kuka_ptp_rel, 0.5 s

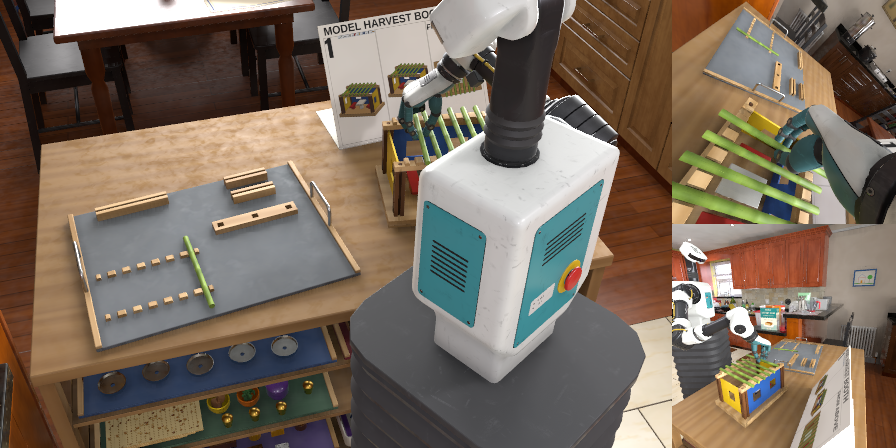R joints 24 49 89 76 -88 -46, 479 -428 178, 0 0 -100, 64 77 0, 8, tips 14 35 124, 23 58 126, 6 58 126, -10 42 58, -22 41 52. Torso joints 455. Base. Camera -414 649 1076, 56 -52 -64, -69 -72 -2

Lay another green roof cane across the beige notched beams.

PTP_REL {A1 -0.79, A2 -0.63, A3 -0.44, A4 -0.59, A5 0.83, A6 -0.79}
GRIP(0.0)
